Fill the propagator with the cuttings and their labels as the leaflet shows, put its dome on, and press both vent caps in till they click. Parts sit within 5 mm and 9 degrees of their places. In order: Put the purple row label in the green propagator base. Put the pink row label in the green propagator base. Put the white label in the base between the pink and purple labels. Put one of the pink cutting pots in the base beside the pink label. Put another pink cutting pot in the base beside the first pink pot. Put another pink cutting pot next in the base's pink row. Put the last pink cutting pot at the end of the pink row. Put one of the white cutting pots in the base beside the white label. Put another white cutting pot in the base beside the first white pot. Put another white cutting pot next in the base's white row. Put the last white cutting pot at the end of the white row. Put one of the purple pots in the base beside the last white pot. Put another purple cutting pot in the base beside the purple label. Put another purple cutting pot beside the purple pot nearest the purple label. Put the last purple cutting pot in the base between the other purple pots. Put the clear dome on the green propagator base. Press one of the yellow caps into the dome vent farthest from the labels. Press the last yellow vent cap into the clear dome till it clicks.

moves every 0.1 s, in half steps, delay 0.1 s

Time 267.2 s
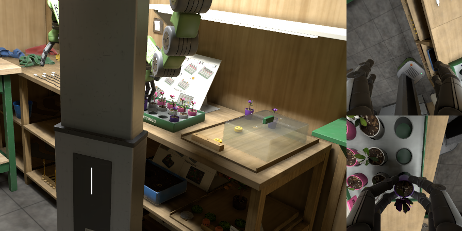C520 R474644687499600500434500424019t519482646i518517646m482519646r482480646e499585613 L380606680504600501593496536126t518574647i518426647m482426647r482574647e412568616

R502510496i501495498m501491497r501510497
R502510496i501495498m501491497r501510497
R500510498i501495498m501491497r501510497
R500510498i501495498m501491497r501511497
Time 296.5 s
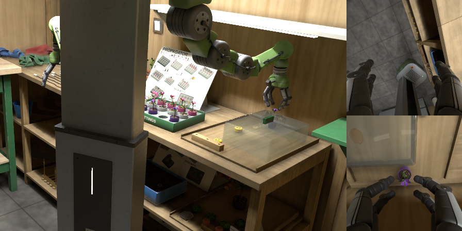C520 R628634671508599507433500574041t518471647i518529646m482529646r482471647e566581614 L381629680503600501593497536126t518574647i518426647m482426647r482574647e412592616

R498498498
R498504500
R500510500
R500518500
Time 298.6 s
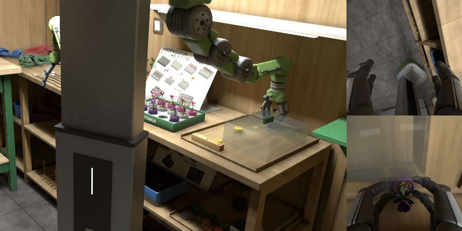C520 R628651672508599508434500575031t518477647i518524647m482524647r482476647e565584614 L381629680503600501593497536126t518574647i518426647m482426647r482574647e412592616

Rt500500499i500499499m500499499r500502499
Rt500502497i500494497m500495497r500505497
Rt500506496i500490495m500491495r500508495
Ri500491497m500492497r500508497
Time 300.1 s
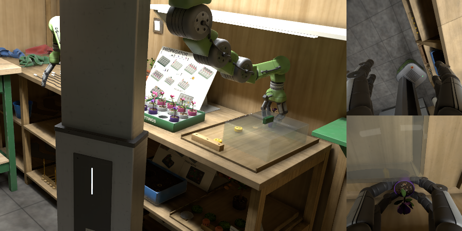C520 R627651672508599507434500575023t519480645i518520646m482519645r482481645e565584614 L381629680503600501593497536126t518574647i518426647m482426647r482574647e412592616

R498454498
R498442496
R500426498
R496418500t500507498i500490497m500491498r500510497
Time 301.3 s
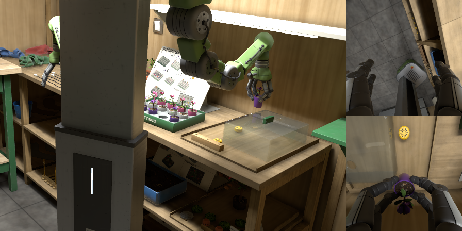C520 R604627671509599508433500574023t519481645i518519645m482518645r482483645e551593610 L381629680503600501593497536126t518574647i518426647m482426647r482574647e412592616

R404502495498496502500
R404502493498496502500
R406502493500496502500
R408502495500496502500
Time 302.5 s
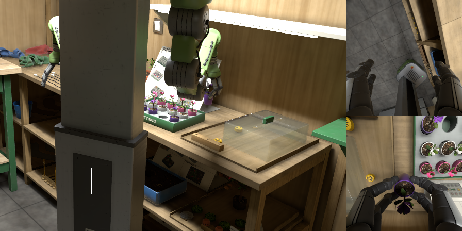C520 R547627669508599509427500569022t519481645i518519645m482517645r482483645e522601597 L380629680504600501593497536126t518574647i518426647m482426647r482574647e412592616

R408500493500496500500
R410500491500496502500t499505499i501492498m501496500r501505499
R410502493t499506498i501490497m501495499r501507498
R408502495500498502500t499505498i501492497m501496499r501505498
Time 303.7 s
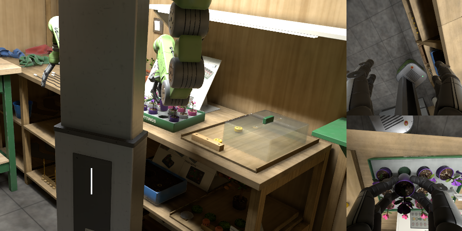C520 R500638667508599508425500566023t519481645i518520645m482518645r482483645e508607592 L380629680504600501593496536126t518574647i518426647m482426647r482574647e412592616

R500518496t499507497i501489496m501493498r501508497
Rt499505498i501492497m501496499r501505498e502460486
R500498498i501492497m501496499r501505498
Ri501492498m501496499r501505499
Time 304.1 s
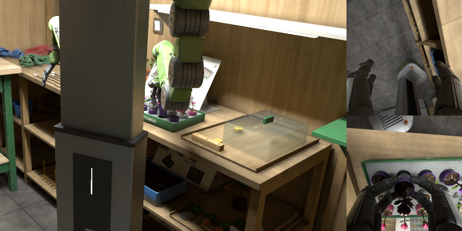C520 R499643667507599508425500566023t518481645i518520645m482518645r482483645e508610591 L380629680504600501593496536126t518574647i518426647m482426647r482574647e412592616

Ri501492498m501496499r501505499
Ri501492498m501496499r501505499
R504500498i501492497m501495498r501505498
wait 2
R502498498i501492498m501496499r501505499
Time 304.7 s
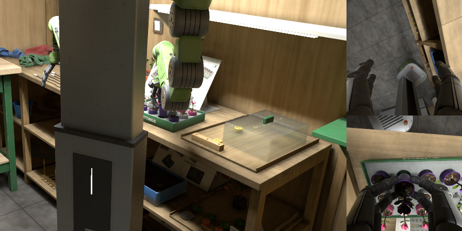C520 R500643667507599508425500566023t518481645i518520645m482518645r482482645e508611591 L380629680504600501593496536126t518574647i518426647m482426647r482574647e412592616

Ri501492498m501496499r501505499
hold
Ri501491497m501495498r501505498
R502502496
R502506496
R500508496i501492497m501495499r501505498
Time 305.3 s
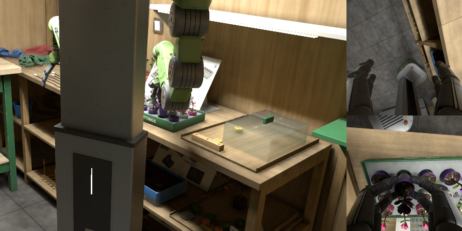C520 R500643667507599508425500566023t518481645i518520645m482518645r482483645e508611591 L380629680504600501593496536126t518574647i518426647m482426647r482574647e412592616

R500510498
R500510498
R502510498
R502510496
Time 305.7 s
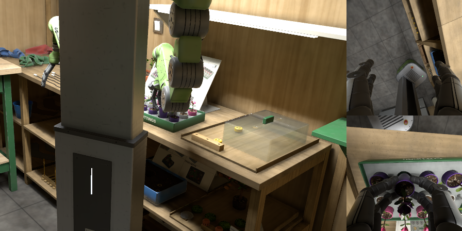C520 R500646667507599508425500566023t518481645i518520645m482518645r482482645e508612590 L380629680504600501593496536126t518574647i518426647m482426647r482574647e412592616

R502510496
R502510498
R500510498
R500510498
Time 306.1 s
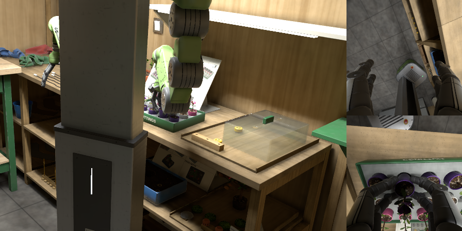C520 R500648667507599508425500566023t518481645i518520645m482518645r482482645e509613590 L380629680504600501593496536126t518574647i518426647m482426647r482574647e412592616

R500510498
R500512498
R502510500
R502510500
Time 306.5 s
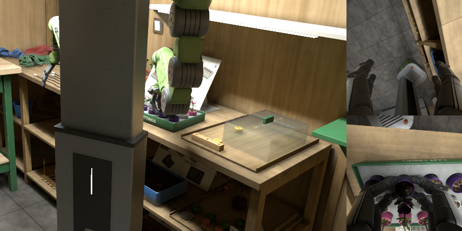C520 R500651667507599508425500566023t518481645i518520645m482518645r482482645e509614589 L380629680504600501593496536126t518574647i518426647m482426647r482574647e412592616

R502510498
R502508496
R502498498t500507498i501490497m501494498r501507498
R500498498i501490497m501494498r501507498
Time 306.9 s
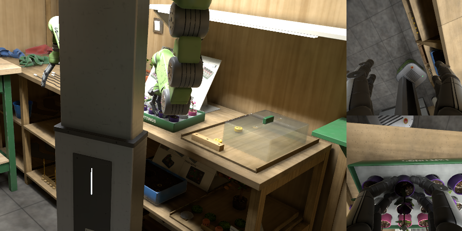C520 R500652667507599509425500566023t518481645i518520645m482518645r482482645e509614589 L380629680504600501593496536126t518574647i518426647m482426647r482574647e412592616

Ri501490497m501494498r501506498
Ri501490497m501494498r501506498
hold
hold
Rt500504499i501494498m501496499r501504499
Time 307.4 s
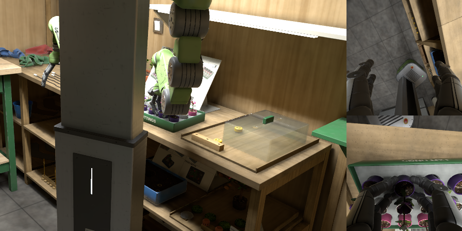C520 R500652667507599508425500566023t519481645i518520645m482518645r482482645e509614589 L380629680504600501593496536126t518574647i518426647m482426647r482574647e412592616

Rt500501500i500499500m500499500r500501500
Rt500499500i500501500m500501500r500499500
Rt500498500i500501500m500502500r500499500
Rt500498500i500502500m500502500r500498500
Rt500498500i500503500m500503500r500497500
R502500496t500497500m500503500r500497500
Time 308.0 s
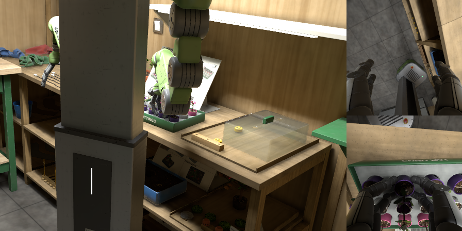C520 R500652667507599508425500566028t519478646i518522645m482520645r482480646e509614589 L380629680504600501593496536126t518574647i518426647m482426647r482574647e412592616

Ri500503500m500502500
Ri500502500
hold
Rt499499500
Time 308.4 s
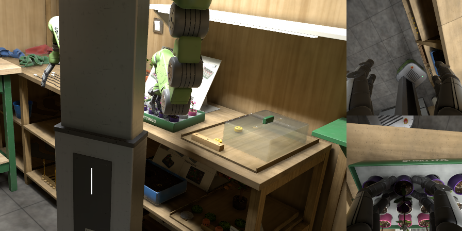C520 R500652667507599508425500566032t519476645i518524645m482522645r482477646e509614589 L380629680504600501593496536126t518574647i518426647m482426647r482574647e412592616

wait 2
R500496498 L502496498
R500486498e500486502 L502484498e500486500
R502470498t501501500i500499500e500468502 L500468498e500470500
R502452498e500454504 L500452496e500456500
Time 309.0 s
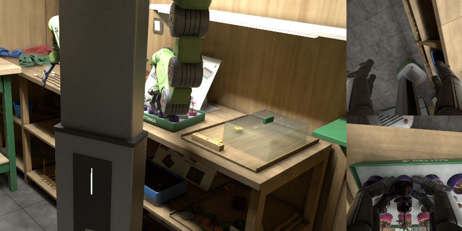C520 R500651667507599508425500566033t518475645i518525645m482522645r482477646e509613589 L381628680504600501593496536126t518574647i518426647m482426647r482574647e412591616

R502444498m500502500r500499500e500450504 L500444496e500448500
R500442498t500499501i500501501m500503501r500497501e500450504 L502442496e500446502
R500448496t500498501i500502501m500503501e500450504 L502446498e500450502
R500452498e500452502 L502452498e500454500
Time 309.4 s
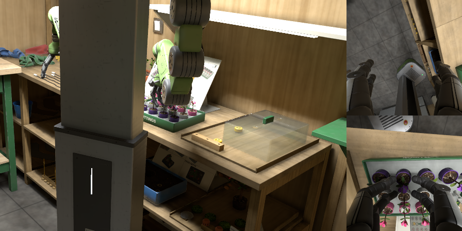C520 R500640667507599509425500566032t519476646i518524645m482524646r482476646e509603589 L380618680504600501593496536126t518574647i518426647m482426647r482574647e412580616

R502462498m500502500r500498500e500456500 L500460498e500460500
R502476498t500499500e500468500 L502476498e500472500
Rm500501500
Ri500501500 L502498496
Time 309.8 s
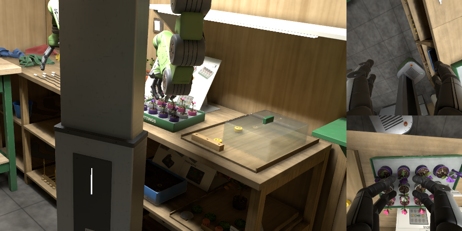C520 R500632667507599508425500566035t519474646i518525646m482526646r482474647e509595589 L380610680504600501593496536126t518574647i518426647m482426647r482574647e412572616

hold
hold
hold
R512496492
R524494486t500499500
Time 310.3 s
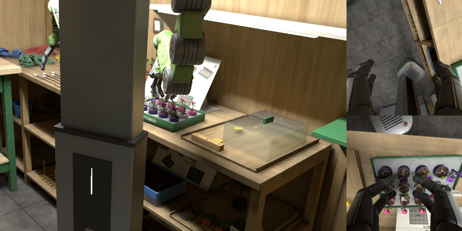C520 R500632667507599508425500566037t519474646i518526646m482526646r482473646e509595589 L380610680504600501593496536126t518574647i518426647m482426647r482574647e412572616

R540492478498500502500
R552492471498502502500i500501500m500501500r500499500
R568492465
R580492461498502500500
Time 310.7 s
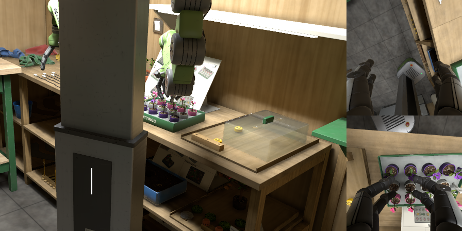C520 R507631664506600508425500566038t519473646i518526646m482526646r482473646e511595585 L380610680504600501593496536126t518574647i518426647m482426647r482574647e412572616

R586490461498504502500
R586492463498504502500t500499500i500501500m500501500r500499500 L500498498
R586494465498504500500
R588498463496502500500
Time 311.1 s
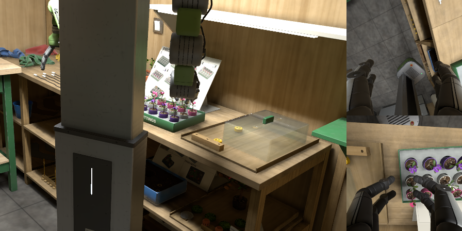C520 R524630656504600507426499568039t519473646i518527646m482527646r482472646e514595579 L381610680504600501593496536126t518574647i518426647m482426647r482574647e412572616

R588498463496502500500
R588498461498504500500t500499500i500501500m500501500
R586498463498504500500
R586498463r500499500
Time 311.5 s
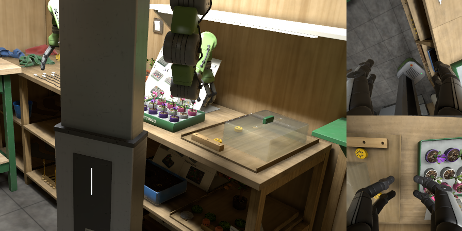C520 R542629649504600505428499569040t519472646i518528646m482528646r482472647e516594576 L380610680504600501593496536126t518574647i518426647m482426647r482574647e412572616

R586500463498502500500
R588500459498504500500i500501500m500501500r500499500
R586500463496504500500
R584498467t500499500r500499500
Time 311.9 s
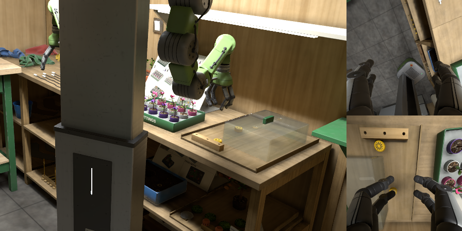C520 R560629641502600504429499571042t519471646i518529646m482529646r482471647e519593576 L380610680504600501593496536126t518574647i518426647m482426647r482574647e412572616

R586498467498502500500
R586498463498504500500i500501500m500501500r500499500
R586498461498504500500
R586500461498502500500t500499500m500501500r500499500
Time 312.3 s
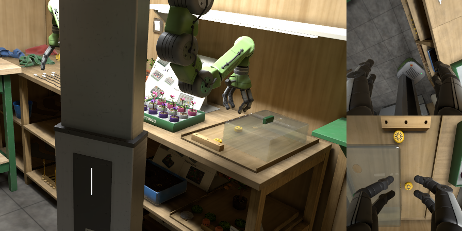C520 R578629635501600502431499572043t519470646i518529646m482529646r482470647e526591579 L381610680504600501593496536126t518574647i518426647m482426647r482574647e412572616

R588498461498502500500
R586496463498504500500
R576496467
R562498473498502500500
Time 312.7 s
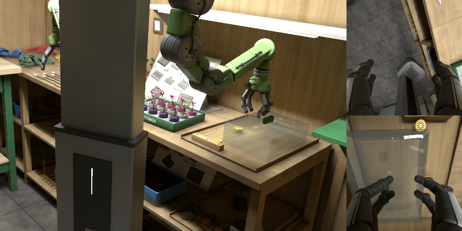C520 R596629627500600501432499573045t519469646i518530646m482530646r482470647e535588582 L381610680504600501593496536126t518574647i518426647m482426647r482574647e412572616

R546498478
R532498486r500497500
R518498492r500499500
hold
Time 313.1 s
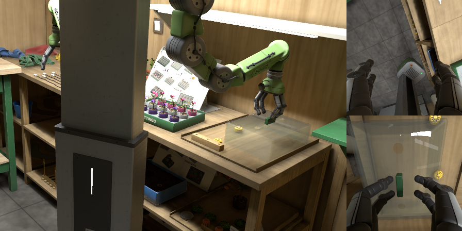C520 R606629623499600500433499574045t519469646i518530646m482530646r482470646e542586583 L381610680504600501593496536126t518574647i518426647m482426647r482574647e412572616

hold
hold
hold
hold
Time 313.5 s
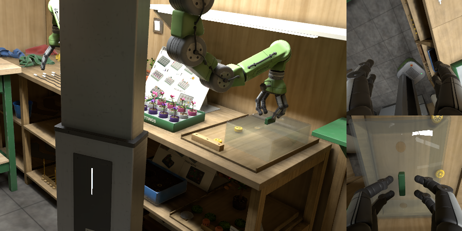C520 R607629622500600500433500574045t519469646i518530646m482530646r482469646e543586583 L381610680503600501593496536126t518574647i518426647m482426647r482574647e412572616

R496498500
hold
hold
hold
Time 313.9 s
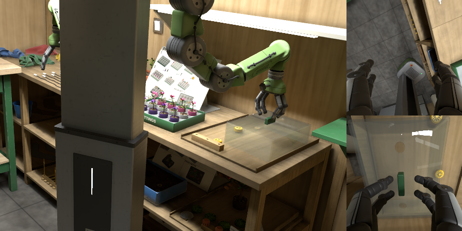C520 R607629623500600500433500574045t519469646i518530646m482530646r482469646e542586583 L381610680503600501593497536126t518574647i518426647m482426647r482574647e412572616

R500500498
R502502498
R504504498t500501500i500498500m500498500r500502500
R504506498t500505499i500492499m500492499r500508499
R504510498t499500500i500500501m500499500r500500501
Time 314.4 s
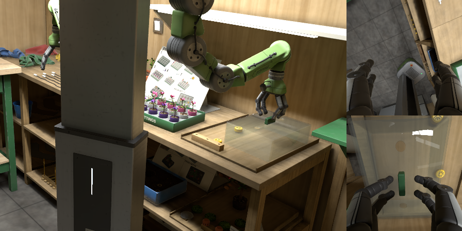C520 R608630623500600500433500574043t519470646i518529646m482529646r482470646e543586584 L381610680504600501593496536126t518574647i518426647m482426647r482574647e412572616

R504510498t500504499i500495499m500495499r500505499
R504510498t500500501i500502501m500502501r500499501
R502510498i500500501m500500501r500501500
R500510498t500500501i500498500m500498500r500502500
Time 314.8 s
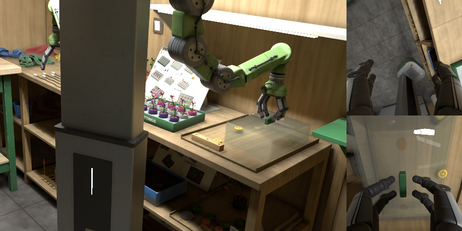C520 R609632623500600500433500574037t519473646i518526646m482526646r482473646e543587584 L381610680503600501593496536126t518574647i518426647m482426647r482574647e412572616

R500508500t500501500i500500499m500499500r500501500
R500508498t500502500i500500499
R500508498500498500500t500501500i500501500m500501500
hold
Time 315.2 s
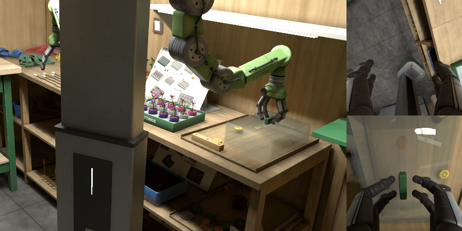C520 R609634623500600500433500574036t519474647i518526646m482525647r482474646e543588584 L381610680503600501593496536126t518574647i518426647m482426647r482574647e412572616

R498502500
hold
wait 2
Rt500505500i500496500m500495500r500505500
hold
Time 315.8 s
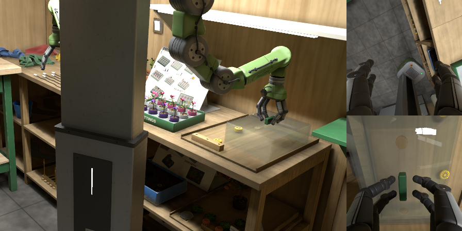C520 R609635623500600500432500574036t519474647i518526646m482526647r482474646e543588584 L381610680503600501593496536126t518574647i518426647m482426647r482574647e412572616

R500498498t500505500i500496500m500495500r500505500
Rt500505500i500496500m500495500r500505500
Rt500505500i500496500m500495500r500505500
Rt500505500i500496500m500495500r500505500
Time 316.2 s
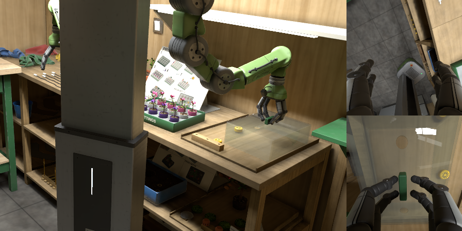C520 R609635623500600500432500574025t519480647i518522646m482520647r482480647e543588584 L381610680503600501593496536126t518574647i518426647m482426647r482574647e412572616

Rt500505500i500496500m500495500r500505500
Rt500500499i500496501m500495500r500499500
Rt500499500i500496501m500495500r500499500
Ri500495500m500500499
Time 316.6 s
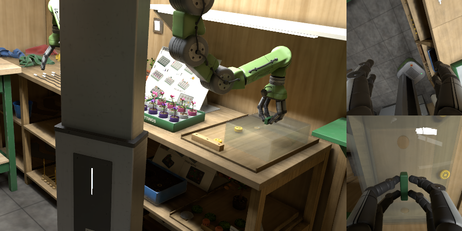C520 R609635623500600500432500574016t519485647i518517647m482515647r482484647e543588584 L381610680503600501593497536126t518574647i518426647m482426647r482574647e412572616

Ri500494500m500501500
Ri500494500
Rt500505498i500493497m500493498r500507498
Rt500515494i500480490m500480491r500520492
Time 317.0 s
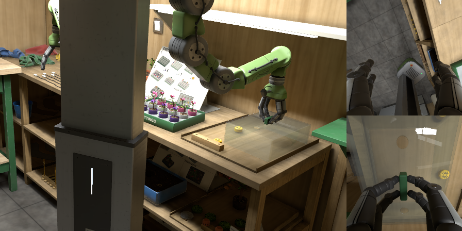C520 R609635623500600500432500574014t519483647i518513648m482515647r482483647e543588584 L381610680504600501593496536126t518574647i518426647m482426647r482574647e412572616

Rt500523489i500469481m500469483r500531483
R500498496t500524488i500466479m500468481r500534481
R500498496
Rr500532482
